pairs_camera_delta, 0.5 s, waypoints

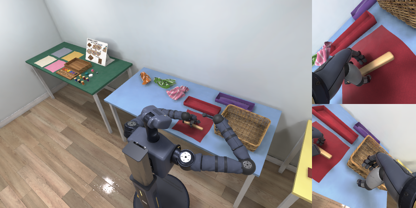R 464 171 1419, 10 72 69, 55 -62 57, 44, tips 14 17 124, 21 76 126, 4 76 125, -12 77 121, -27 79 109. L 326 180 1681, 10 72 68, -56 61 -56, 44, tips 15 -17 124, 24 -76 125, 6 -76 125, -10 -40 66, -22 -39 60. Base. Camera 1336, -10 -72 -69

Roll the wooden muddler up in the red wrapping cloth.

R: position x=-12 y=+2 z=+7 grip=-1 thumb thumb_x=+0 thumb_y=+0 thumb_z=+0 middle middle_x=+0 middle_y=-1 middle_z=+0 little little_x=+0 little_y=+0 little_z=+0 | L: position x=-1 y=-6 z=-5 rotation rx=+0.0 ry=+0.2 rz=+0.2 grip=-1 thumb thumb_x=+0 thumb_y=+1 thumb_z=+0 index index_x=+0 index_y=+0 index_z=+0 middle middle_x=+0 middle_y=+0 middle_z=-1 ring ring_x=+0 ring_y=+0 ring_z=+0 little little_x=+0 little_y=+0 little_z=+0 | base forward=-1 left=+0 turn_left=+0.0
